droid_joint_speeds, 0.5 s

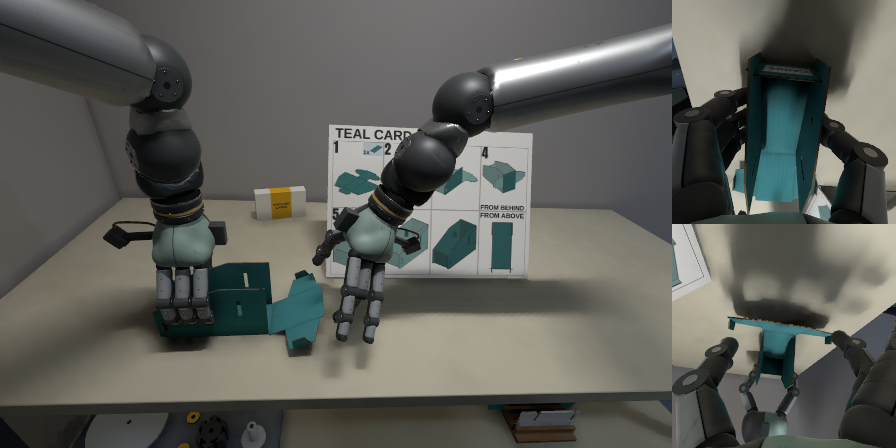R joints 91 30 -107 108 -45 -4 -17, 499 23 76, 10 48 -87, -99 -1 -12, 99, tips 0 -59 145, 23 103 129, 0 58 147, -23 103 129. L joints 102 35 -120 97 -66 7 -41, 542 220 55, -1 0 -100, 98 -19 -1, 59, tips 0 38 144, 23 -38 147, 0 -38 147, -23 -39 147. Torso joints 718. Base. Camera 149 141 409, 81 -28 -52, -30 -95 6

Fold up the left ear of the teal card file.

[-0.35, 0.34, 0.06, 0.06, 0.50, 0.00, -0.07, 0.21, 0.000, 0.000, 0.000, 0.000, 0.000, 0.000, 0.000, 0.000, 0.000, 0.000, 0.000, 0.000, 0.00, 0.00, 0.00, 0.00, 0.00, 0.00, 0.00, 0.65, 0.000, 0.000, 0.000, 0.000, 0.000, 0.000, 0.000, 0.000, 0.000, 0.000, 0.000, 0.000, 0.000, 0.000, 0.000, 0.000]
